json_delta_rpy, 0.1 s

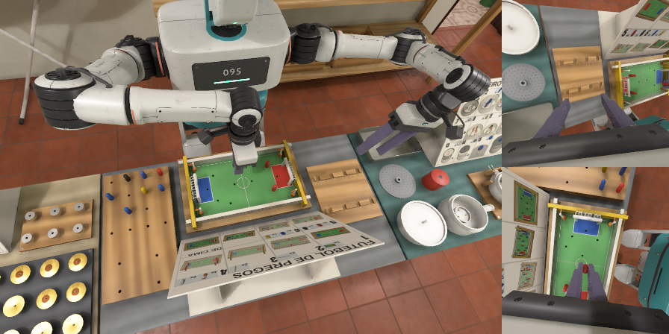R 352 -22 99, -1 -1 -100, -100 0 1, 12. L 390 363 139, 0 -34 -94, 0 -94 34, 76. Base. Camera 672 -116 747, -43 18 -89, 23 97 8

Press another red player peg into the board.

{"right": {"position": {"x": 2.0, "y": 11.7, "z": -12.4}, "grip": 0.00}}
